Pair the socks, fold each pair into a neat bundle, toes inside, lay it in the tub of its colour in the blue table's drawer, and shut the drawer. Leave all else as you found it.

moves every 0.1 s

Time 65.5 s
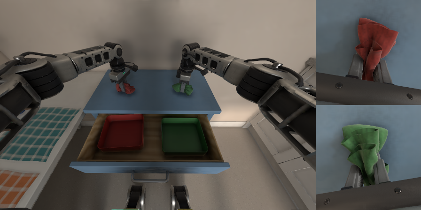C547 R537601371500600500473500404012e568541306 L454601372500600500466500406017e428537306 E500548

R500473495 L500474495
R500476495 L499476495
R500483497 L500483497
R500492498 L500492498499500500496
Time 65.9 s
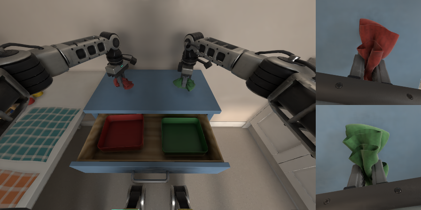C547 R538592369500600500473500404012e572537306 L454592371500600501466500406013e424533305 E500548

hold
hold
hold
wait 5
R499500493501499500500 L501500493501499500500
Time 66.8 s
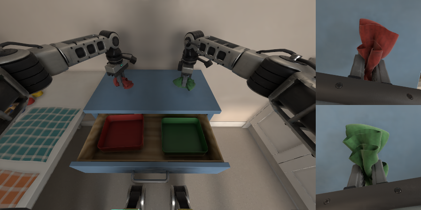C547 R537591369500600500473500404012e572537306 L454591371500600500466500406013e424533305 E500548

R499500483501497500500 L502500484502497500500
R499501469503495499500 L502500471504494499500
R497501457504494499500 L503501459505491499500e457498479
R496502450504493500500 L503501452506490499500e457496476
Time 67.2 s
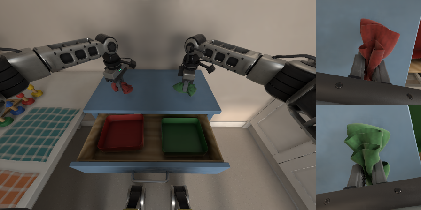C547 R537592357501600505479505402012e585538301 L455592359500600506474506404013e410533299 E500548

R496502448504492500500 L503501449506490498500
R496502447504491499500 L503502449506489498500
R495501447505491499500 L503502449506489498500
R496505448504492499500 L503506451505490499500
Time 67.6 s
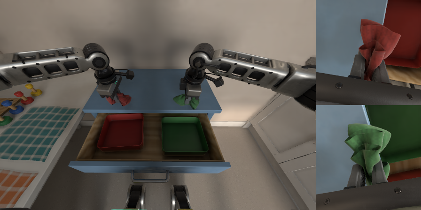C547 R535591334501599512492512401011e598539294 L456591337501599517489517402012e396531289 E500548

R497510453503493500500 L503510455505491499500
R497522463502495500500 L502522464503493499500
R498534473501497500500 L501534474502496500500
R499542484 L500543484e501516498
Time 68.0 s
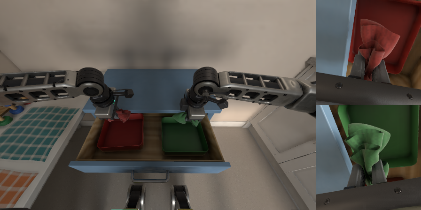C547 R533600318500599517499517401011e603544290 L457600322500598522499522402012e391536284 E500548

R500546492 L501545492e503517500
R500546496 L500545497e505518501
R500544499 L500544499
R500539500 L500539500
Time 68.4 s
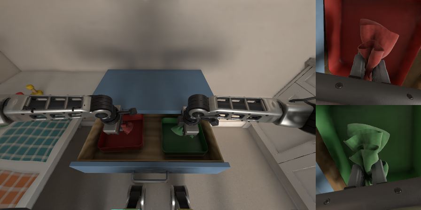C547 R533620316500599516499516401011e602554287 L457620319500598522499522402012e393545284 E500548

R500535500 L500535499
R500528500 L500528500
R500521500 L500522500
R500515500 L499515500
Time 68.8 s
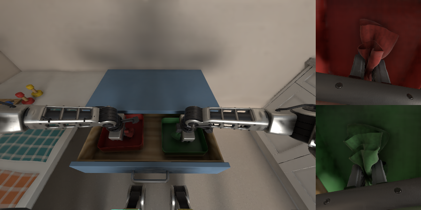C547 R533633316500599516499516401011e600560286 L457633319500598522499522402012e395551284 E500548

R500510500500500500521 L500509500500500500520
R500503500
R500498500501500500533 L500498500500500499540
R500496500 L500496500500500500524
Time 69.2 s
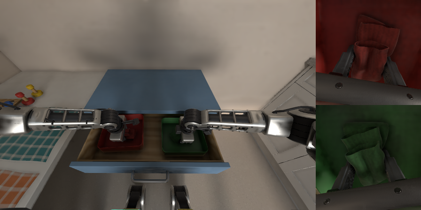C547 R533635315500599516499516401056e599561286 L457635319500598522499522402052e395552284 E500548

R500495501 L500495500
R500493501 L501493500500500500500
R500489500 L500489500
R500482499 L499483500
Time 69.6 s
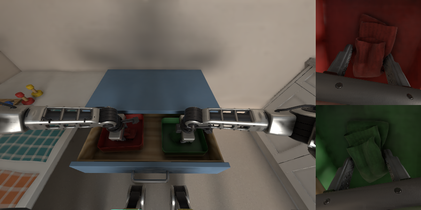C547 R533632316500599517499517401056e600559286 L457632319500598522499522402056e395551284 E500548

R501477500499500500506 L499477500500500500506
R500473500 L500472500
R500470499 L501469499e495484500
R500465497 L500466497e495481500
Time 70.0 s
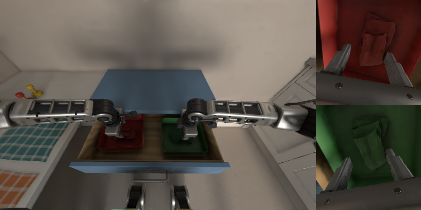C547 R533621315500599516499516401062e602554287 L457620319500597522499522403062e392545283 E500548

R500461496 L500462496
R500459495 L500459495
R500460495 L500459495
R500468496 L500468496
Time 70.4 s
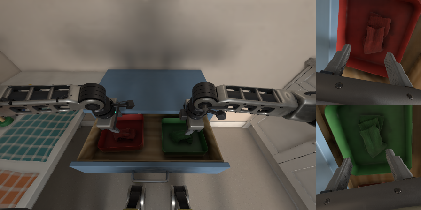C547 R533603313500599516499516401062e604547288 L457603317500597522499522403062e390537282 E500548

R500478497e501487503 L500479497
R500489498 L500490499
hold
hold
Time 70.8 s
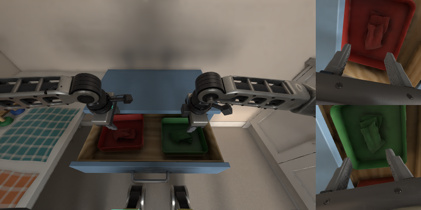C547 R533597312500599516499516401062e604544289 L457597316500598522499522402062e389535282 E500548

hold
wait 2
R494500493 L495497499499499500500
R486500485499500500489 L488494498498498500500
R477500474 L480490497496496499500
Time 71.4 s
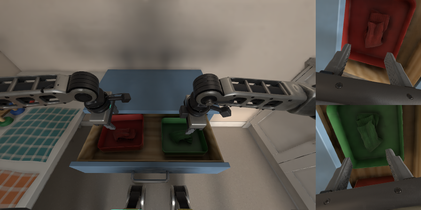C547 R531597310500599516499516401060e602544290 L455596316500598521501521402062e387534280 E500548

R470500465498500500483 L473487497494495499500
R467500460497500500500 L469485496493495500500
R466499459497500500492 L469484496493495500500
R465499459497500500500 L469484496493495499500
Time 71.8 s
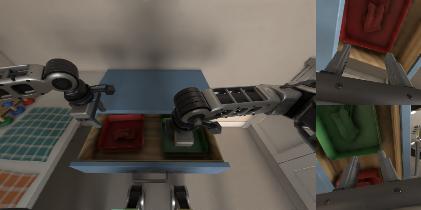C547 R519597296500599513499513401035e588549298 L444591314499599513507513401062e381531271 E500548

R465500459497500500492e451504517 L469485496494495499500
R466501459497500500500e449494516 L470486496494495500500
R468504460497500500500e449493512 L473486497494496500500
R472514463e453506504 L481490497496497500500
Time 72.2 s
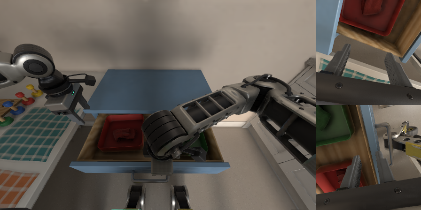C547 R504597278500600509499509400027e566548305 L431584313500600503514503401062e377529262 E500548

R476525468 L489495498497498500500
R484535476499500500500 L495498500
R491541486
R496541494
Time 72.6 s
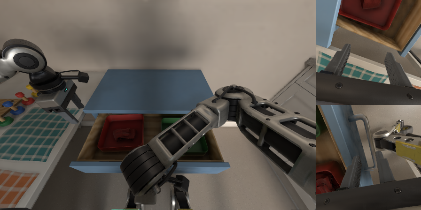C547 R495612265501600507499507400027e554557302 L427582312500600500517500401062e376529261 E500548

R499537498
R500532500
R500527500
R500520500
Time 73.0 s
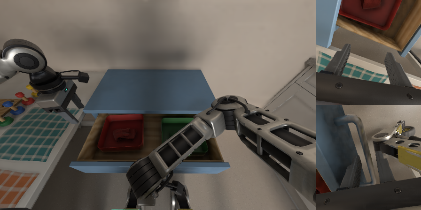C547 R494626265501600507499507400027e554563299 L427582312500600500517500401062e376529261 E500548

R501514500500500501491
R500507501
R500503501500500500491
R500502501
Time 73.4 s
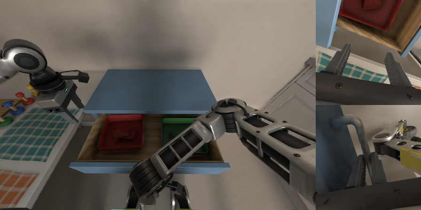C547 R494630265500600507499507400012e555565299 L427582312500600500517500401062e376529261 E500548

R500502500
R500502501
R500502501500500500497
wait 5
L500500501
hold
hold
hold
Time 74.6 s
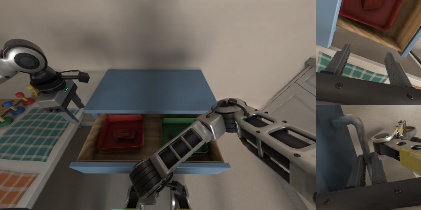C547 R494630265500600507500507400012e555565299 L427582313500600500517500401062e376529261 E500548

R500502508501500500500
R500502518503500500500
R500502534506501500500
R500502546508501500500
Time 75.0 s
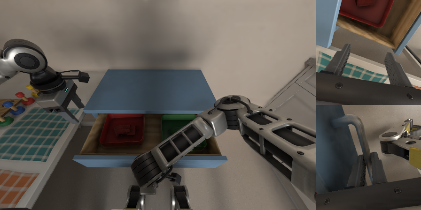C547 R495630274500599512500512401012e557563300 L427582313500600500517500401062e376529261 E500548

R500501554511501500500
R500501556513500500500
R500500556514500500500
R500500555516501500500
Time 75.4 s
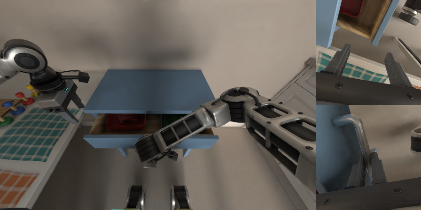C547 R495630297500595531500531405012e560557302 L427582313500600500517500401062e376529261 E500548

R500500552518501500500
R500499549518500500500
R500499546518500500500
R499498544518501500500
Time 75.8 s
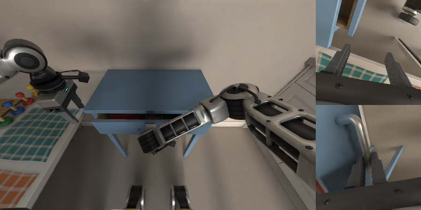C547 R495630318500584555500555416012e559555303 L427582313500600500517500401062e376529261 E500548

R499498537514501500500
R499498531510500500500
R499499522506500500500
R499499514503500500500
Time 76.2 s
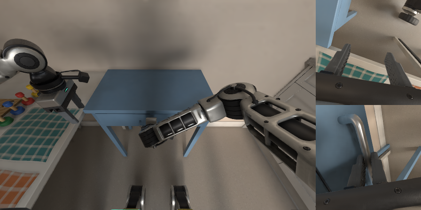C547 R495630329501576565500565424012e557554303 L427582313500600500517500401062e376529261 E500548

R499499508
R499499505501500501500
R499499503
R499499502
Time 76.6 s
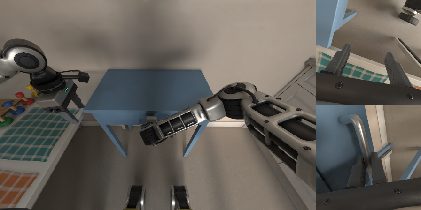C547 R495630331500575566500566425012e558554303 L427582313500600500517500401062e376529261 E500548

R499499502
R499499502501500500500
R499499502
R499499502
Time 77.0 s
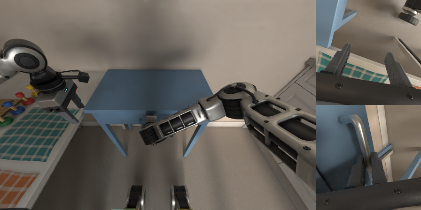C547 R495630332500575566500566425012e557554303 L427582313500600500517500401062e376529261 E500548

R499499502
R499499502
R499499502
R499499502e498497501
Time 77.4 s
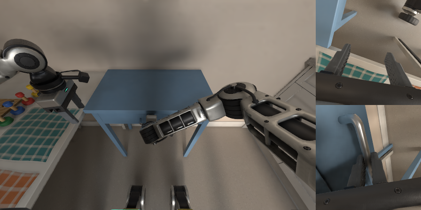C547 R495630333500575566500566425012e557554303 L427582313500600500517500401062e376529261 E500548

R499499502e498497501
Re499497501
hold
hold
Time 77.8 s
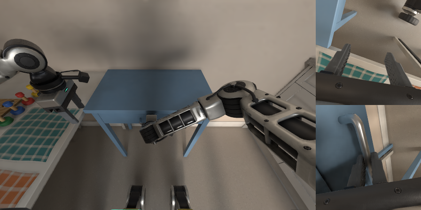C547 R495630333500575566500566425012e557553304 L427582312500600500517500401062e376529261 E500548

R499499499501500501509
R499498498501500501520
R500498496
R501498495
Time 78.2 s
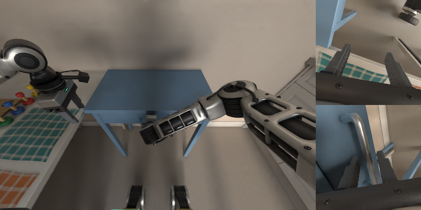C547 R495629333500574567500567426032e557553304 L427582313500600500517500401062e376529261 E500548

R501497494
R500494493
R501488489
R502483485500500500510
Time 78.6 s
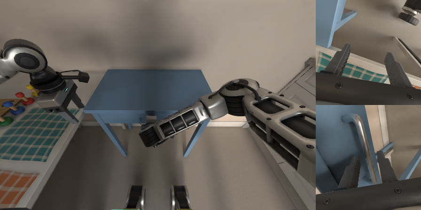C547 R495625329500574567500567426032e558552304 L427582312500600500517500401062e376529261 E500548

R508480482
R515479481499500499514
R522479481
R525480482500501500505
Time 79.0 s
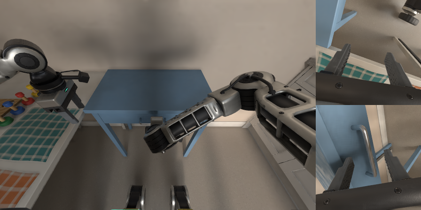C547 R502616320500575567500567425060e564547305 L427582313500600500517500401062e376529261 E500548

R521485486
R514490491
R506496496
R502499499
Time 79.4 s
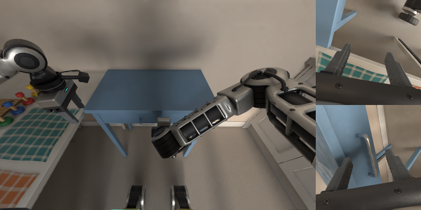C547 R507612317500574567499567426060e569544305 L427582312500600500517500401062e376529261 E500548

hold
hold
hold
hold
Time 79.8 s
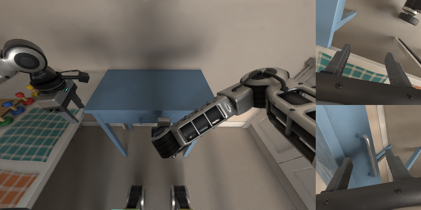C547 R507612317500574567499567426060e569544305 L427582312500600500517500401062e376529261 E500548

hold
hold
hold
hold
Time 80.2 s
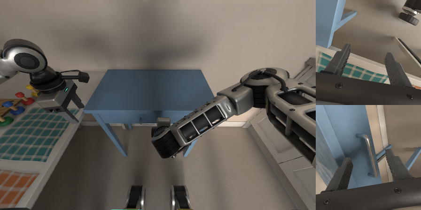C547 R507612317500574567499567426060e569544305 L427582312500600500517500401062e376529261 E500548

done
